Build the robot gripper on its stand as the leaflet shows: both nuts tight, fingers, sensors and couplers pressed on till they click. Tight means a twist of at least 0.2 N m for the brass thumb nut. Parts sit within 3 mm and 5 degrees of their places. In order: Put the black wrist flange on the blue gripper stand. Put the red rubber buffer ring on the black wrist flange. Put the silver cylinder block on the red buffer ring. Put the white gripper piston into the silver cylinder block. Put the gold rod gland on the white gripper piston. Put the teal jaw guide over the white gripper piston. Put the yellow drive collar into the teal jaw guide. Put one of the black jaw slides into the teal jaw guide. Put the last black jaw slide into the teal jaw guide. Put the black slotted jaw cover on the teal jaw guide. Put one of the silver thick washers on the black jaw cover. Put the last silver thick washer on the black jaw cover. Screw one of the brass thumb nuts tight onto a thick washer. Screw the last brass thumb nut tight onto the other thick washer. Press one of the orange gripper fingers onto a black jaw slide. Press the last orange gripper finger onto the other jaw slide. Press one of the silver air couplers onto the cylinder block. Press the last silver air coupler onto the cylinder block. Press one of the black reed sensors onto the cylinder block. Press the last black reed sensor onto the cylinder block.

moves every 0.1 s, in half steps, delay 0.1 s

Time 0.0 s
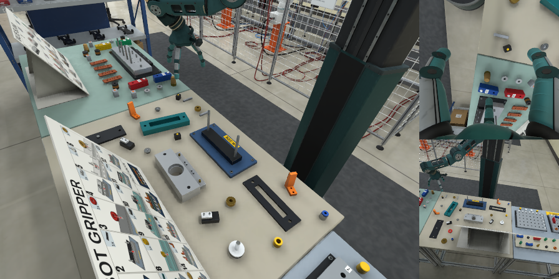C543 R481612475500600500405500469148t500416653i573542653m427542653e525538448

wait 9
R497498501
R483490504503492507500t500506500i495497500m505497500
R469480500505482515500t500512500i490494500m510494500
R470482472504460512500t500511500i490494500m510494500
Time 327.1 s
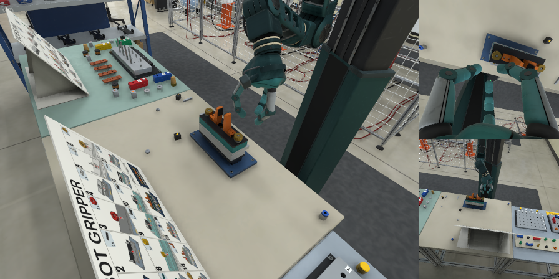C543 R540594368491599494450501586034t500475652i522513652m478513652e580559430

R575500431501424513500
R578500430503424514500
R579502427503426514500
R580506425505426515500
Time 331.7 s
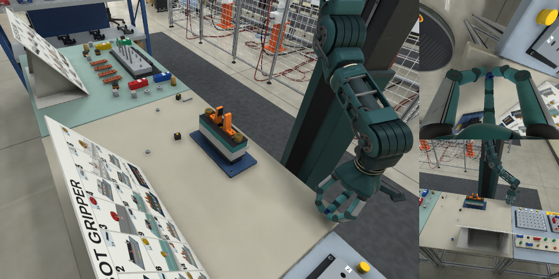C543 R584634326468593480422463449012t500485651i513507651m488507651e581551391

R500476500
hold
hold
hold
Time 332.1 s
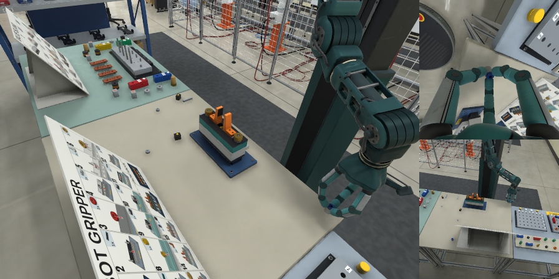C543 R584630326468593480422463449012t500485651i513507651m488507651e581552392

B501500500
B509500500
B523500500
B538500500
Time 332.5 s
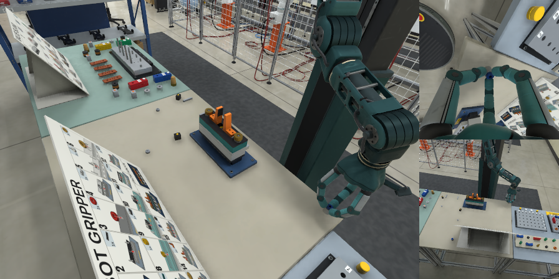C543 R581630326468592480423462449012t500485651i513507651m488507651e576552391

B549500500
B553500500
R494500500 B551500500
B543500500
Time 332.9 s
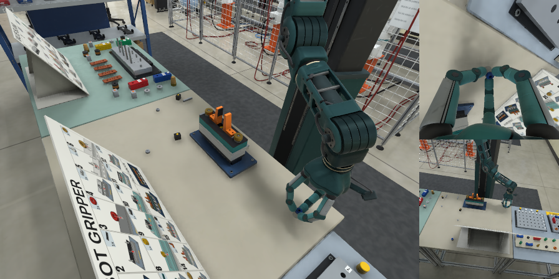C543 R557630322469593480422463449012t500485651i513507651m488507651e555552388

B531500500
B515500500
hold
hold
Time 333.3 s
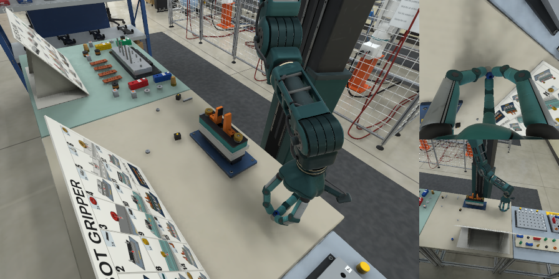C543 R549630321469593480422463449012t500485651i513507651m488507651e546552387

hold
hold
hold
hold
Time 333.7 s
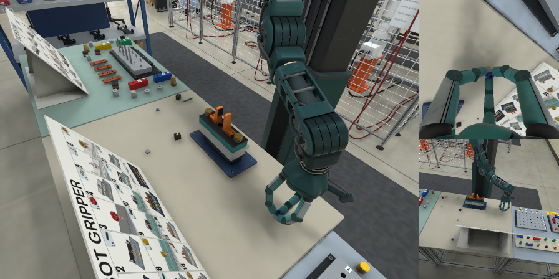C543 R550630322468593480422463449012t500485651i513507651m488507651e546552387

hold
hold
R521486522504492502500
R538474544506482502500
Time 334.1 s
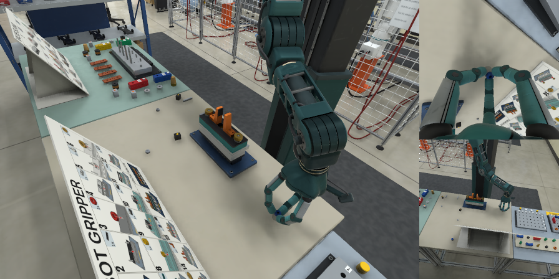C543 R552629323469593480424463447012t500485651i513507651m488507651e547552389

R552464558507476505500
R560460565509472506500
R565460569505470504500
R564462571499470502500
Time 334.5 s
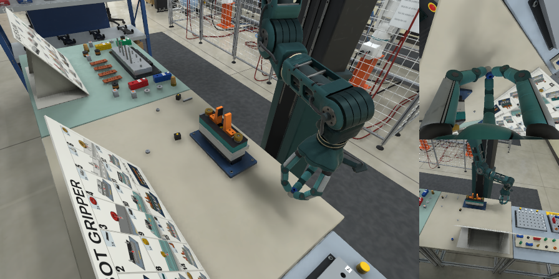C543 R564620337470593478438463431012t500485651i513507651m488507651e549556400

R548472580498474499500
R523482587497480497500
R490492589497488497500
R458498587
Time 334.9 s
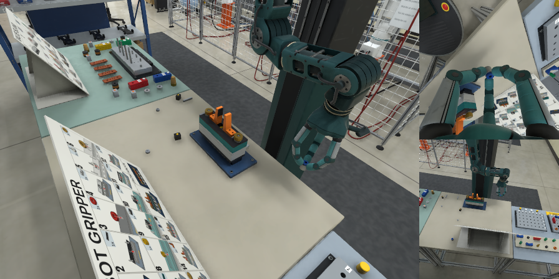C543 R570616355475592471448462423012t500485651i513507651m488507650e544559417

R434500572498506499500
R420500558499516497500
R414500552499524497500i490495495m511495495
R413498549501528498500i490495495m511495495
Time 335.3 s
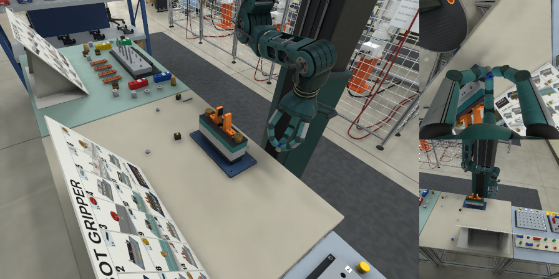C543 R553616369474593473440462429012t500485651i513507651m488507651e538557436

R421500546501528498500i490495495m511495495
R433502544501528498500t500507496m511495494
R452506532501522498500i490495495m511495494
R470510520501516498500m511495494
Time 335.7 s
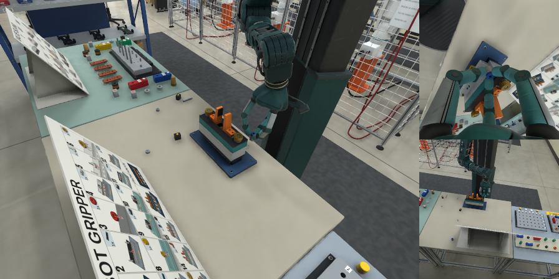C543 R539616379472594478426465442012t500486651i513507651m488507651e542555447

R485510511502510501500i490495495m511496494
R493506506502504501500i490495495m511496494
R497502503i490495495m511496494
Ri490495495m511496495
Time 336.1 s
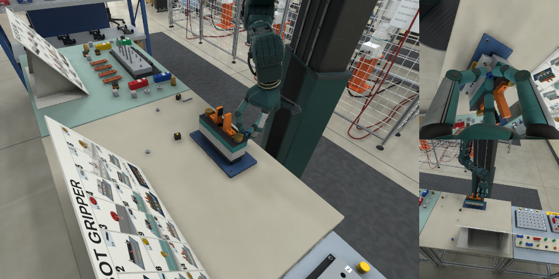C543 R536617380472594481424466445012t500486651i513507651m488507651e544555448

Ri489495494m511496494
Ri489495494m511496494
Rt500506497i490495494m511496494
Rm511496494
Ri490495495m511496494
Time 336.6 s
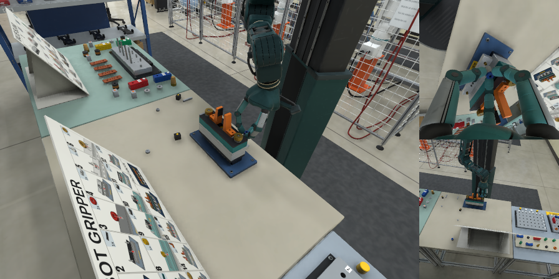C543 R536617380471594481424465445012t500485651i513507651m488507651e544555448

Ri490495495m511496494
Ri490495495m511496494
Ri490495495m511496495
Ri490495495m511496495
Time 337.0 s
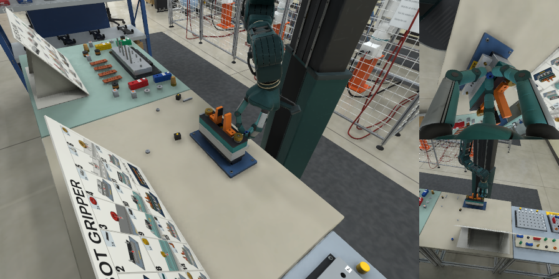C543 R536617380471594480424465445012t500485651i513507651m488507650e544555448

R498508499501500498500i490495495m511496495
R496514498502502496500i490495495m511496494
R496516498502502494500i490495495m511496494
R498516499i490495495m511496494
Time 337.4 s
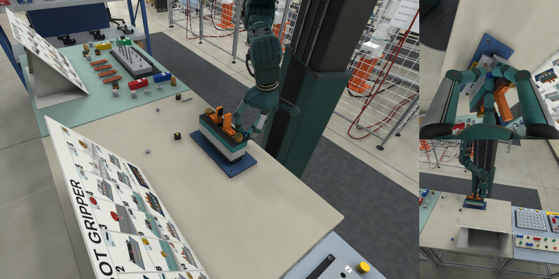C543 R536619380473595481423467446012t500485651i513507651m488507651e545555447

R498514499i490495495m511496494
R496514498
R494512498
R494510498
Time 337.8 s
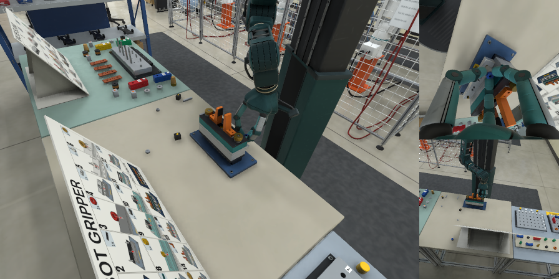C543 R536621381474595481423468445012t500486651i513507651m488507650e545555447

R495510496501500498500
R493512495
R493512495
R493514495
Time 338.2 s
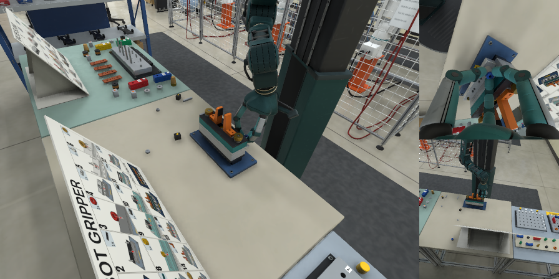C543 R536622381474595481423468445012t500486650i513507650m488507650e545555447

R493516495
R493518495
hold
hold
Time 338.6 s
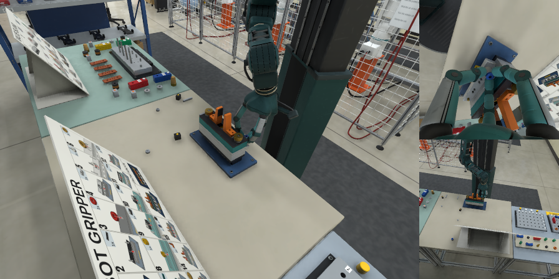C543 R536623381474595481423468445012t500486650i513508650m488507650e545555447

hold
hold
R493496497
R493484497
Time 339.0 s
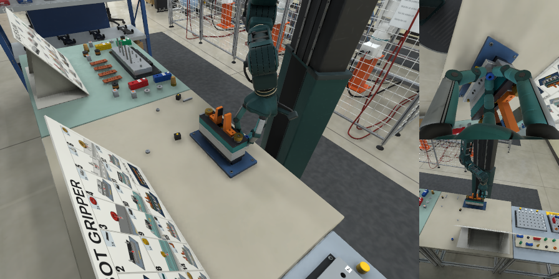C543 R537623381474595481423468445012t500486650i513508651m489507649e545555447

R493474495
R493470495
R493476495
R496488498
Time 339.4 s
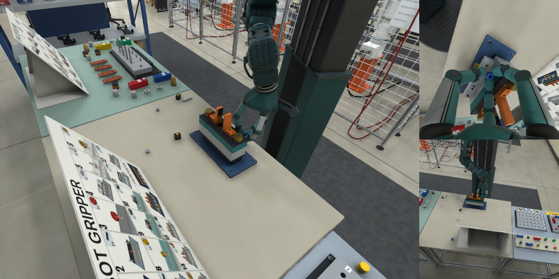C543 R536618380475595482423469445012t500486650i514508651m488507650e545555446

hold
hold
hold
hold
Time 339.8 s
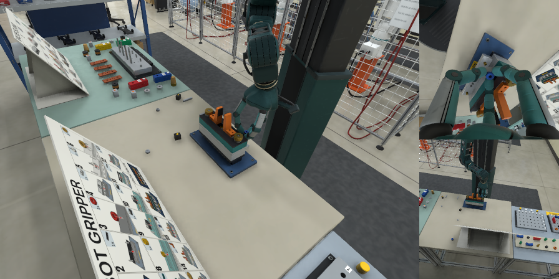C543 R536618380475595482422469445012t500486650i514508651m488507650e545555446

hold
Ri489494494
hold
hold
hold
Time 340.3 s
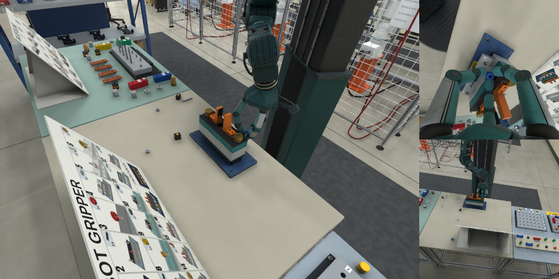C543 R536618380475595482422469445012t500486650i514508651m489507650e545555446

hold
hold
hold
hold
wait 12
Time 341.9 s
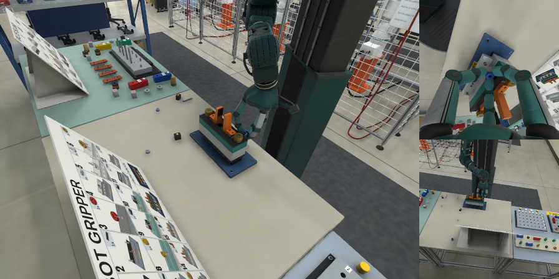C543 R536618380475595482422469445012t500486650i514508651m489507650e545555446

hold
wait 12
Rt500505498i488493493
hold
hold
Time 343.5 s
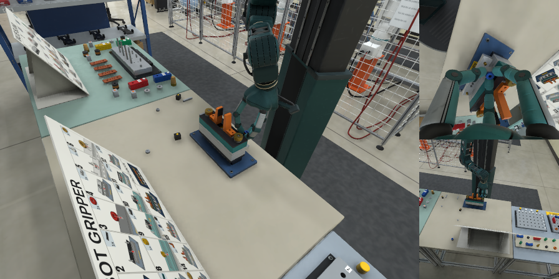C543 R536618380475595482422469445012t500485651i513508651m489507650e545555446

hold
Rm510495495
Rm510495495
Rm510495495
Rm510495495
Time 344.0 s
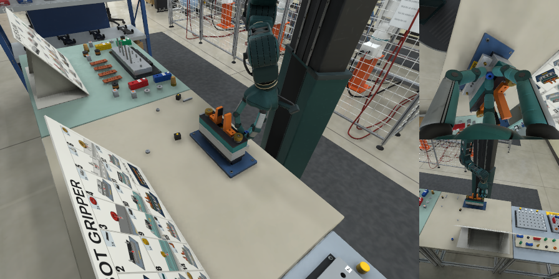C543 R536618380475595482422469445012t500485651i513508651m489507650e545555446

Ri489493494m510495495
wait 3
Rm510495494
Rm510495494
Rm510495494
hold
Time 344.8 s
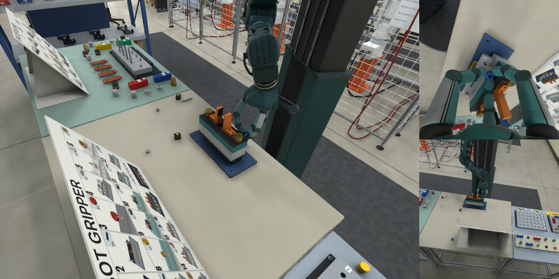C543 R536618380475595482422469445012t500485651i513508651m489506650e545555446

Rm510495495
hold
hold
hold
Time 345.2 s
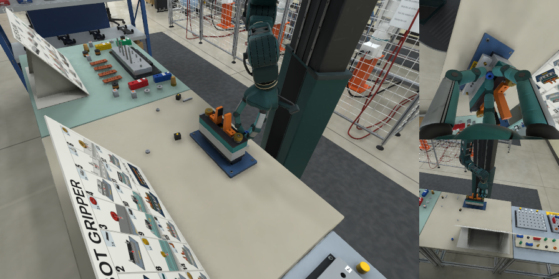C543 R536618380475595482422469445012t500485651i513508651m489506650e545555446

Rm510495494
Ri489493494m510495494
Ri489493494m510495494
Ri489493494
hold
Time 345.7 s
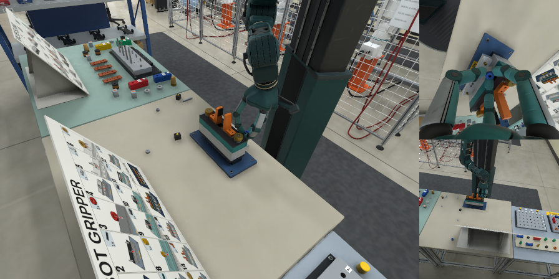C543 R536618380475595482422469445012t500485651i514508651m489506650e545555446

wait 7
Ri489492494
Ri489492494
Ri489492494
R505498493i489492494
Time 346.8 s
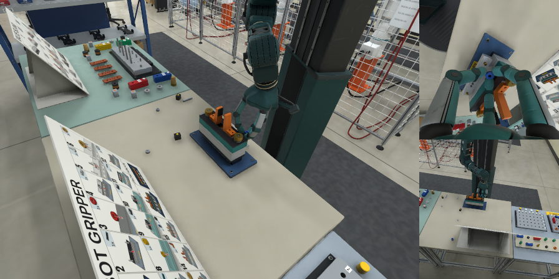C543 R536618380475595482422469445012t500485651i514508651m489506650e545555446

R519494480i489492493
R531494461500500496500i489492493
R536498437497502490500i489492493
R535502419499504482500i489492494
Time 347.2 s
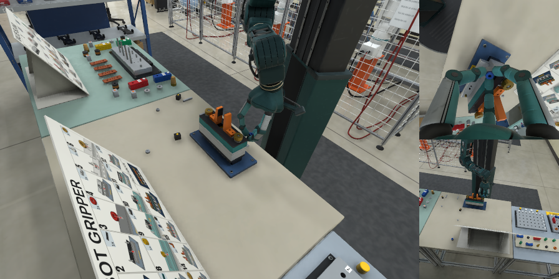C543 R540617374476595481422470445012t500485651i514508651m489506650e543557439

R527510412501504477500i489492494
R517520425503502476500i489492494
R511532457508498480500i489492493
R508542486510496487500i489491493
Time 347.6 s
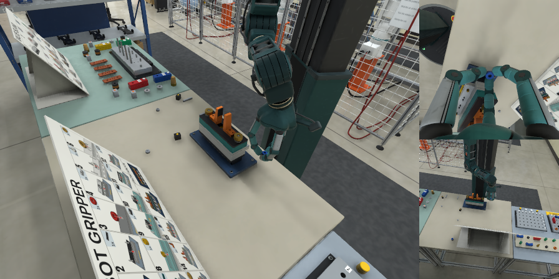C543 R546620357491598484417484447012t500485651i514508651m489506650e542559422

R504548506509496495500i489491493
R501550513507496499500i489491493
R501550509i489491493
R501542503i489491493
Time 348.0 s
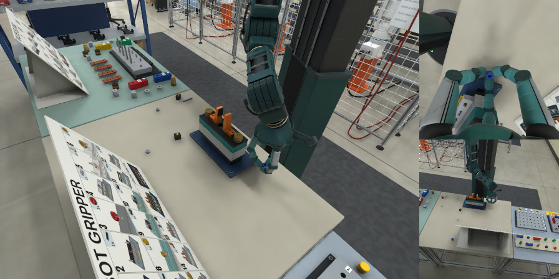C543 R547631358496599490418491444012t500485651i514508651m489506650e542559418

R500530500i489491493
R500516500i489491493
R500508500i489491493
Ri489491493
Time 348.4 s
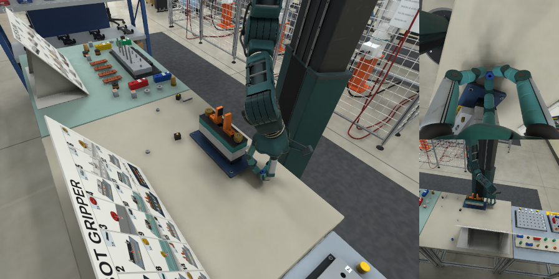C543 R547637358496599490418491444012t500485651i514508651m489506650e542559417

Ri489491493
Ri489491493
Ri490491493
Ri490491493
Ri490491493
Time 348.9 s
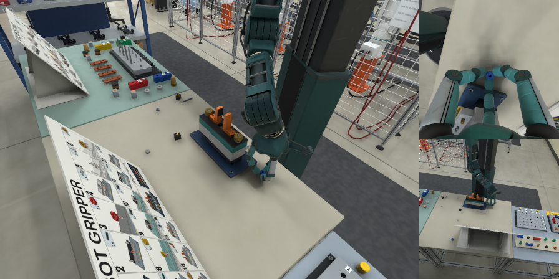C543 R547637358496599490418491444012t500485651i514508651m489506650e542559417

Ri490491494
Ri490491494
Ri490491494m509495495
Rt500503499i494495497m505497498
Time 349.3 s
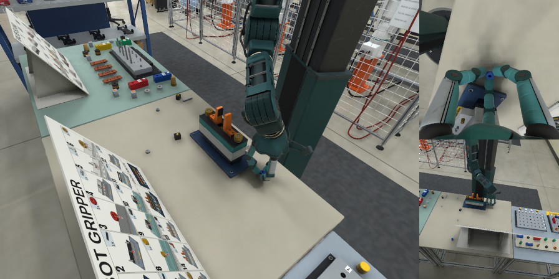C543 R547637358496599490418491444012t500485651i514508651m489506650e542559417

R500502500t500501500i499499500m501500500
Rt500499500i501500500m499500500
R500502500t500498500i501501500m499501500
Rt500497499i501501499m498501499
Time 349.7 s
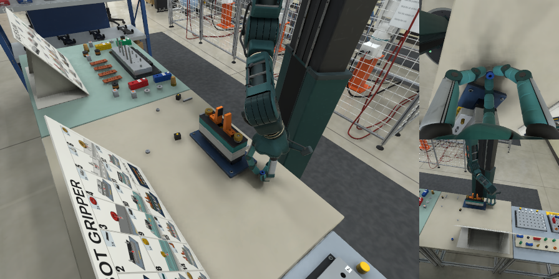C543 R547637358496599490418491444015t500484651i515509652m488507650e542559417

Rt500497500i502501500m498501500
R500500500499500502500i502501499m498501500
R502498501496500509500t500498501i502501500m497502501
R506498502494500515500t500497501i502501501m496503502
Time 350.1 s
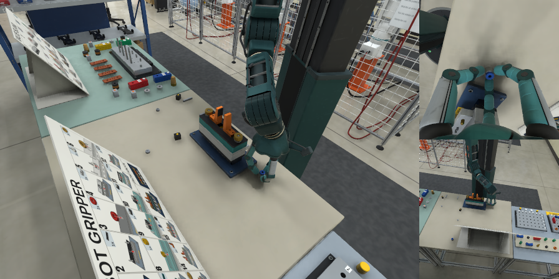C543 R547637358493599489418488444020t500481651i517510651m486508650e542559418

R507498503492500519500t500497501i502501501m495503502
R507498503492500520500t500497501i502501501
R507498503490500520500
R507500503490500520500
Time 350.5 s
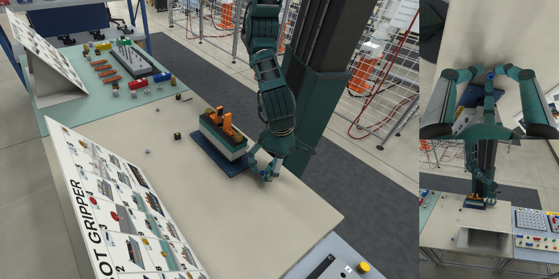C543 R549637359478596483421472445028t500478652i519511652m481511652e542559422

R508500501492500519500
R506500502495500511500
R502500501498500506500
Rt500498500
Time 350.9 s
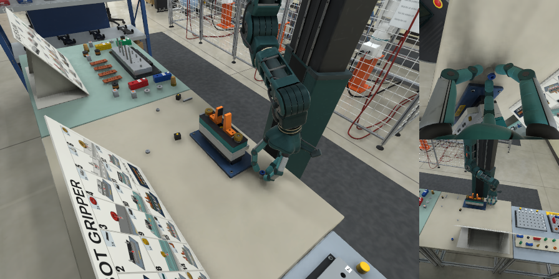C543 R549637359469593479424462446028t500478652i519511652m481511652e542559424

Rt500498501m499501501
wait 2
R501500503t500503501i496498501m504497500
R503500503t500504500i496498500
Rt500505500i496497500m505497500
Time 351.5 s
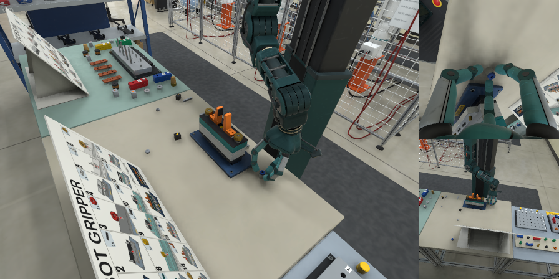C543 R550636359469593479424462446025t500479653i518510653m482511653e541559424

Rt500506500i495497500m505497500
Rt500505500m505497500
Rt500505500i500500499m501500500
R500500500t500501499i497498498m504498498
